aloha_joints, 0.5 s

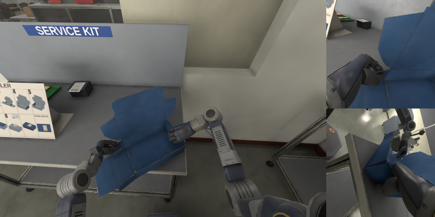R joints 24 30 -30 77 64 -96 -114, 485 -89 868, 34 30 -89, -50 86 10, 4, tips 15 39 124, 20 57 125, 3 58 125, -12 58 121, -28 58 109. L joints 2 -20 13 119 30 -46 33, 438 200 903, 46 -61 -64, -80 -60 1, 0, tips 14 -41 124, 20 -53 125, 5 -53 124, -12 -53 121, -28 -51 109. Torso joints 611. Base. Camera 112 -4 1476, 71 -3 -71, -5 -100 0
[0.031, -0.343, 0.220, 2.074, 0.530, -0.795, 0.579, 0.00, 0.014, -0.041, 0.124, 0.020, -0.053, 0.125, 0.005, -0.053, 0.124, -0.012, -0.053, 0.121, -0.028, -0.051, 0.109, 0.423, 0.517, -0.516, 1.348, 1.116, -1.681, -1.987, 0.04, 0.015, 0.039, 0.124, 0.020, 0.057, 0.125, 0.003, 0.058, 0.125, -0.012, 0.058, 0.121, -0.028, 0.058, 0.109, 0.611, 0.000, 0.000, 0.000]

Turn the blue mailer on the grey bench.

[0.031, -0.342, 0.223, 2.069, 0.529, -0.801, 0.575, 0.00, 0.009, -0.069, 0.110, 0.019, -0.033, 0.115, 0.005, -0.047, 0.121, -0.012, -0.050, 0.120, -0.026, -0.048, 0.108, 0.425, 0.519, -0.507, 1.400, 1.116, -1.704, -1.926, 0.06, 0.015, 0.038, 0.124, 0.020, 0.058, 0.125, 0.003, 0.059, 0.125, -0.013, 0.059, 0.121, -0.028, 0.059, 0.109, 0.611, 0.000, 0.000, 0.000]
